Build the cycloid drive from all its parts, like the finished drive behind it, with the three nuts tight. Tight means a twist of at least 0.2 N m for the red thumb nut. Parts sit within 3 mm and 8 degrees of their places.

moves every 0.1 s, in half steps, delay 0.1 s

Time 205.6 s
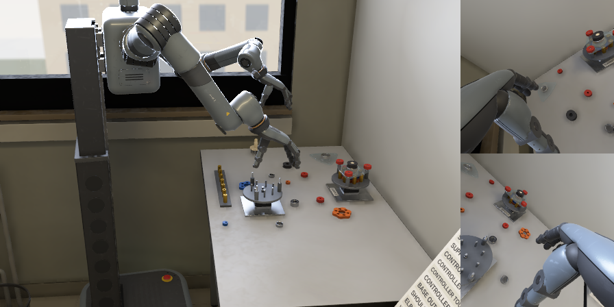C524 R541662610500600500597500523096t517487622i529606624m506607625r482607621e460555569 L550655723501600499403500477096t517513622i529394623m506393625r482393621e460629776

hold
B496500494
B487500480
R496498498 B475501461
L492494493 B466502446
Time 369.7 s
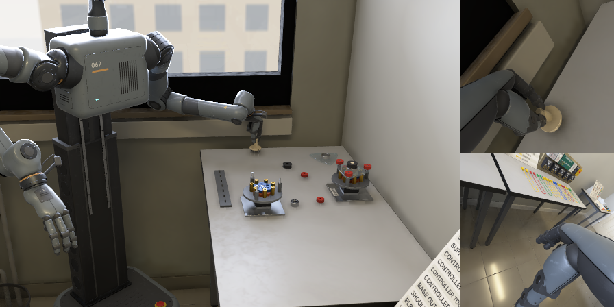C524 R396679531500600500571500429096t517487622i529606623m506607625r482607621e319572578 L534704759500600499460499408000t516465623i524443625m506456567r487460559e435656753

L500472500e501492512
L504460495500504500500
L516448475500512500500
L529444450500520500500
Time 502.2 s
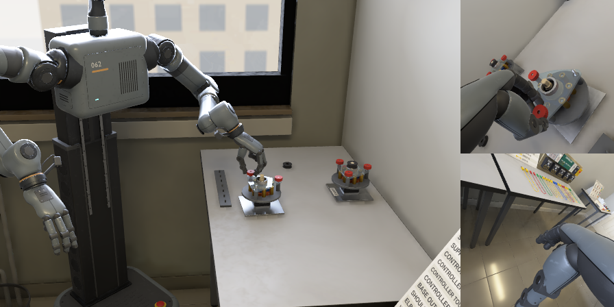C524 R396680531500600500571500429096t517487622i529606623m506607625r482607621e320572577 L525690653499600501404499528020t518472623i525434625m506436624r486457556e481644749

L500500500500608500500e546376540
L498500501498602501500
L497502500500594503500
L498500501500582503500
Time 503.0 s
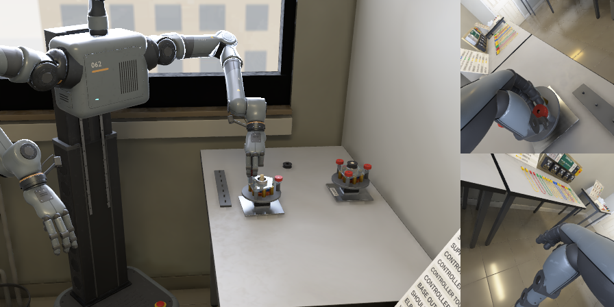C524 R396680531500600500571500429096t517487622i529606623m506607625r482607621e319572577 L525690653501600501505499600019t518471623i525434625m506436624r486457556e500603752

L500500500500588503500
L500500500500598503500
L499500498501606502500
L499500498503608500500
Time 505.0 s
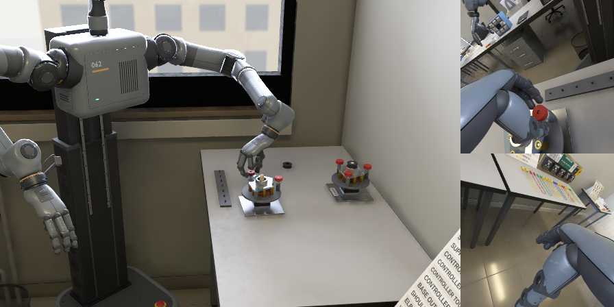C524 R396679531500600500571500429096t517487622i529606623m506607625r482607621e320572577 L525690653501600500581499559033t517478623i526428625m506428624r487458561e507615738

L498500501500402500500r500501503
L498500501499412498500r500501502
L497500500499426498500
L496500498497436500500
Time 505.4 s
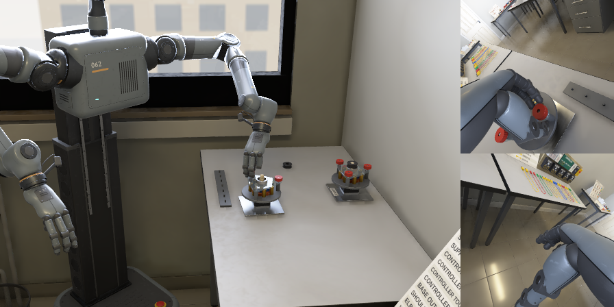C524 R396679531500600500571500429096t517487622i529606623m506607625r482607621e320572577 L525690653500600501521499598034t517478623i526428625m506428624r487460566e502603749

L495500496497440500500e473524534
L494502495498432501500e454584545
L498502501500420500500e441618541
L502498503500410497500
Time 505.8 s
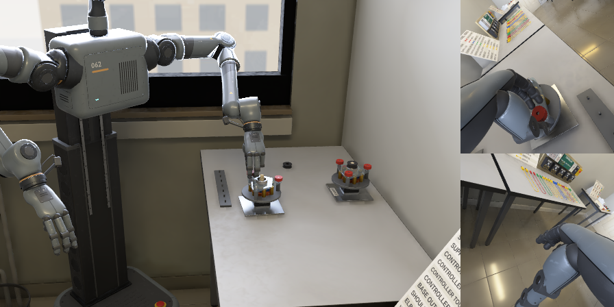C524 R396680531500600500571500429096t517487622i529606623m506607625r482607621e320572578 L524691652499600501474499597034t517478623i526428625m506428624r487460567e496608755

L504498502499398496500t500496500i500502500m500502500r500500499
L503498498500390497500t501491499i500504499m500504499r500500497
L503500498500388497500t500500501i500501500m500500501r500500501e465618438
L500500497500398497500t500498501i500504501m500504501r500500501
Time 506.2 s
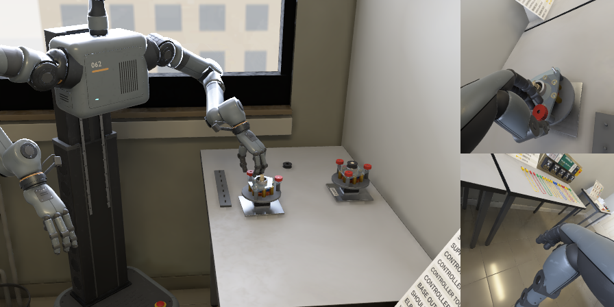C524 R396679531500600500571500429096t517487622i529606623m506607625r482607621e320572577 L525690653499600500416499555028t517474623i526430624m506430624r487460565e484635755

L499500498502420499500t500503501i500503501
L499498498502446499500t500501500i499505500m500506500
L500498500502474499500i499507500m500506500
Li499506500m500506500
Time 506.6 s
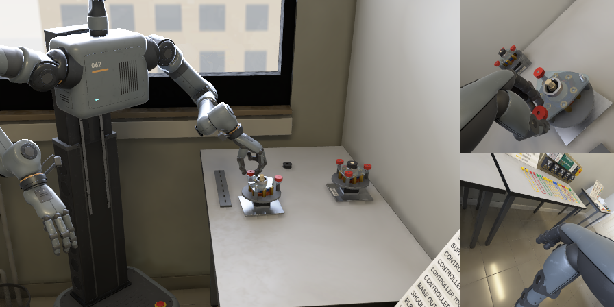C524 R396680531500600500571500429096t517487622i529606623m506607625r482607621e320572577 L525690652499600499400499498025t517476624i525434625m506434625r487460566e480651741

Lt500496499i500502499m500502499
Lt500491498i500503498m500503498r500500499
L498500501502508499500t501487497i500505497m500504497r500500497
L498498501500530500500t501487497i499507498m500506497
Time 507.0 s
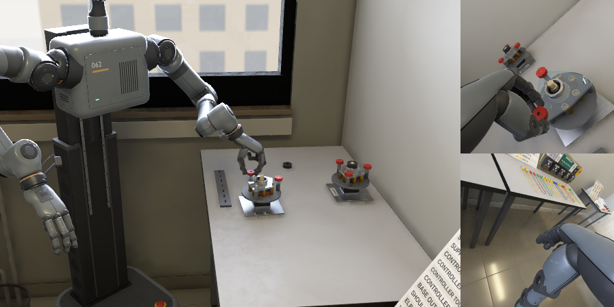C524 R396680531500600500571500429096t517487622i529606623m506607625r482607621e320572577 L525690652500600499400500495021t517474623i525436625m506437625r487460566e480652740

L500498500498556501500r500500497e513450556
L501498502498582501500i499508498r500500497
L500498503498600501500m500506498r500500497
L498498501498608501500r500500497
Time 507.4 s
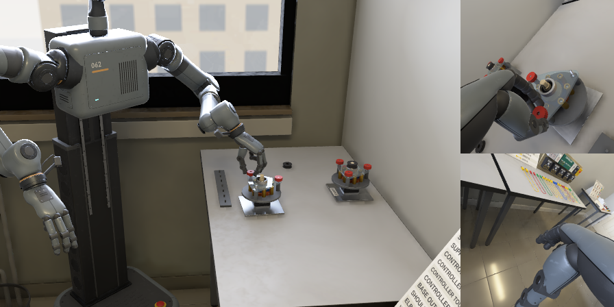C524 R396680531500600500571500429096t517487622i529606623m506607625r482607621e320572577 L525690652499600500406499533019t517473623i525437625m506437624r487460562e482642750

L498498501498606501500e547374535
L497498502498596501500r500499497
L497498502498586501500e561370481
L500498503498576501500
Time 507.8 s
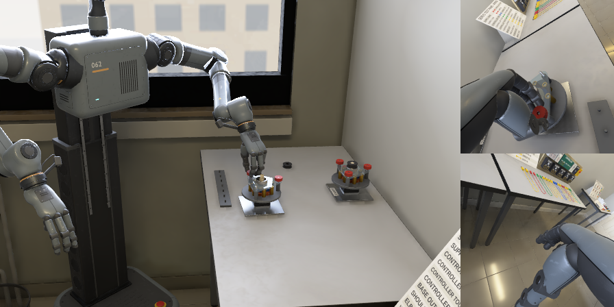C524 R396679531500600500571500429096t517487622i529606623m506607625r482607621e320572577 L524690652499600501455499589019t517472623i525436625m506437625r487460559e491618758

L504498505498568501500r500499499
L504498505500566500500
L501498504500570500500
L501498504498580501500
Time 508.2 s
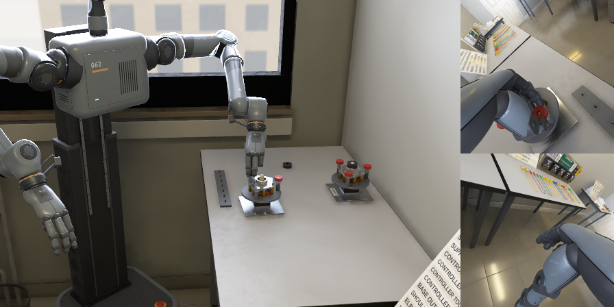C524 R396680531500600500571500429096t517487622i529606623m506607625r482607621e319572578 L524690652499600501506499600019t517472623i525436625m506437625r487458557e500603751

L502498503498590501500
L501498502498598501500
L501498502501604502500
L501498502501608502500
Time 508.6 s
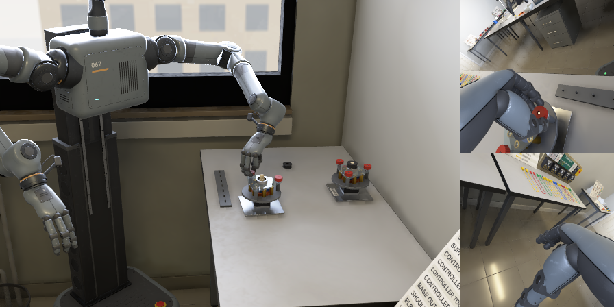C524 R396680531500600500571500429096t517487622i529606623m506607625r482607621e320572577 L524690653500600500564500577019t517472623i525436625m506436625r487458557e504613743

L501498502500610500500
L501498502502610499500e525512415
L502498503502604499500
L502496503502588499500
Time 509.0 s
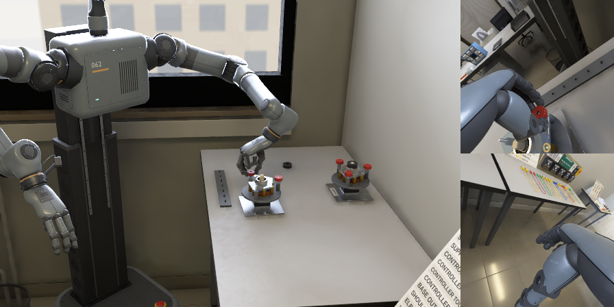C524 R396680531500600500571500429096t517487622i529606623m506607625r482607621e320572577 L525690653500600500600500506019t517472623i525436625m506436625r487458557e510621726

L501496502502566499500t501492498i499506498m500505498r500499500
L501498502500536500500t500497499i500502499m500502499
L501498502500508500500t500501500i500499500m500499500r500501500
L501498502500484500500i500499500m500499500r500501500
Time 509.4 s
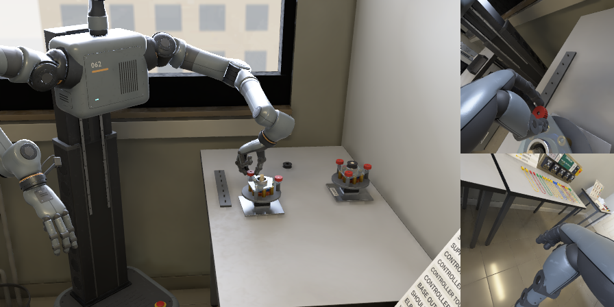C524 R396680531500600500571500429096t517487622i529606623m506607625r482607621e320572577 L525690653500600500591500458020t517472623i525436625m506436625r486457557e512622717

L501498502500464500500t500502500i500498500m500498500
L498500501500432500500i500497500m500498500e496490541
L497500500500404500500t501505500i501493500m500494499r500500502
L498500501500390500500m500494499r500501505
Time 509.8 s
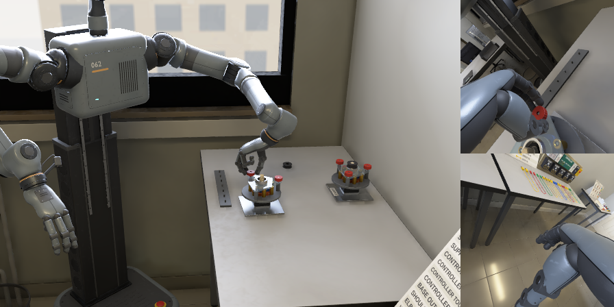C524 R396680531500600500571500429096t517487622i529606623m506607625r482607621e320572577 L525690653500600500599500483025t516475623i525433625m506433625r487458557e511621721

L498500501498388501500i500497500m500496500r500502506
L497500500498388501500t500501500m500499500r500501506e476456584
L499498498498388501500r500500505
L499498498497394500500
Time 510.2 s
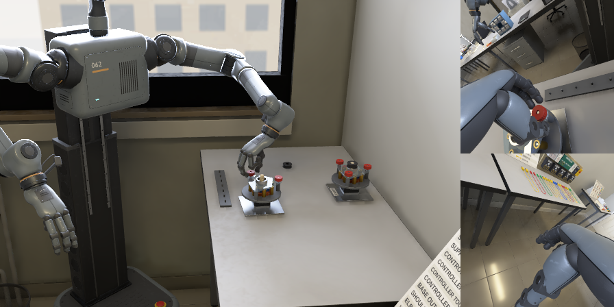C524 R396679531500600500571500429096t517487622i529606623m506607625r482607621e320572577 L525690653500600501580499560034t517478623i526428625m506427625r487460563e507615738

L499500498499400498500
L497502500499412498500
L497500500497426500500
L496500498496436501500e481490525
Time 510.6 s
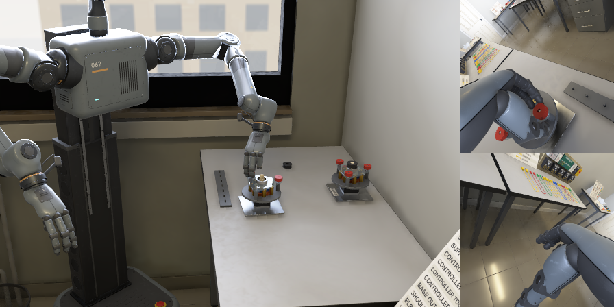C524 R396679531500600500571500429096t517487622i529606623m506607625r482607621e320572577 L525690653500600502519498598034t517479623i526428625m506427625r487460566e502602749

L494500495497438502500e470536536
L491502495498430501500e453588544
L497500500499422498500e441614538
L503498500498412497500i500501500
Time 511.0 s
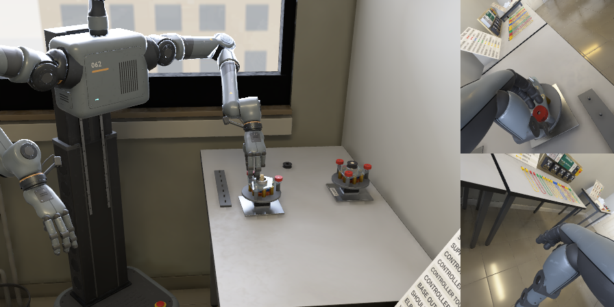C524 R396680531500600500571500429096t517487622i529606623m506607625r482607621e320572577 L524690652498600501471499596034t517479623i526428625m506428625r487460566e496609755

L504500499500398497500t500496500i500503500m500502500
L500500497500390497500t500491499i500505499m500504499r500500497e453628463
L500498497500388497500t500501500i500501500m500500501r500500501
L500498497500400497500t500498500i500502500m500502500r500500501
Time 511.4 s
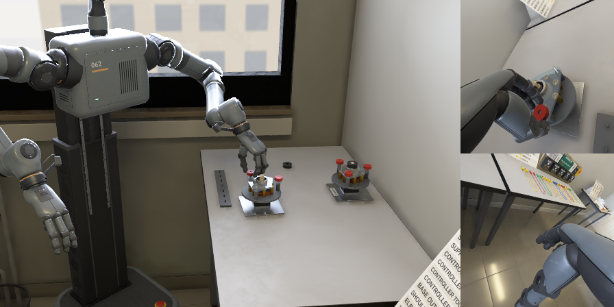C524 R396679531500600500571500429096t517487622i529606623m506607625r482607621e320572577 L525690653499600500415499553028t517475623i526431625m506430624r487460565e484635755

L498500497500422500500t501494499i500504499m500503499r500500499
L496500498500450500500t501488498i499506499m500506498r500500497
L499500498502476499500r500500497
Lt501489497i500505499m500504499r500500497
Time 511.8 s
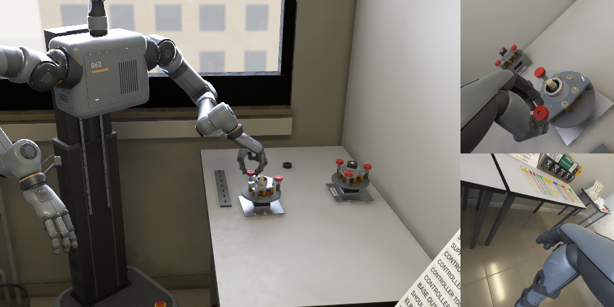C524 R396680531500600500571500429096t517487622i529606623m506607625r482607621e320572577 L525690653499600499400499498023t516473623i525435624m506433623r487460564e480651742

Li500506499m500503500r500500497
Lt502489498r500500497
L502498499500510500500i499506499r500500497
L500498500500532500500e510470533
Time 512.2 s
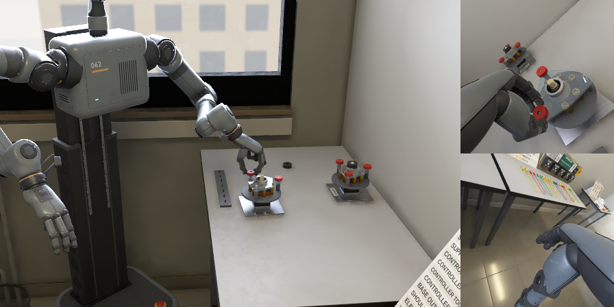C524 R396680531500600500571500429096t517487622i529606623m506607625r482607621e320572578 L525690653500600500400500495020t516472623i525435624m506436623r487460561e480652740

L500500500498560501500m500502499r500499498
L501500502498586501500t502489497r500499498
L500500503498602501500
L498500501498608501500e537380558
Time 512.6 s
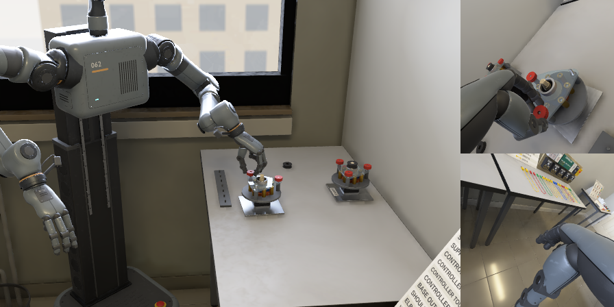C524 R396680531500600500571500429096t517487622i529606623m506607625r482607621e320572577 L525690653500600500406500534020t517472623i525435625m506437623r487459558e482642750

L500500500498604501500r500499499
L499500498498596501500
L497500500498588501500
L500500500498578501500
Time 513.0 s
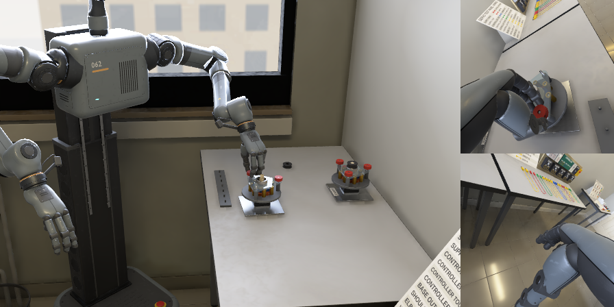C524 R396679531500600500571500429096t517487622i529606623m506607625r482607621e320572577 L525690653500600501455499590020t517471623i525434625m506436623r487458556e492617758

L501500502498568501500
L501500502498564501500
L501500502501570502500
L500500500501580502500t501491498i499508498r500499500
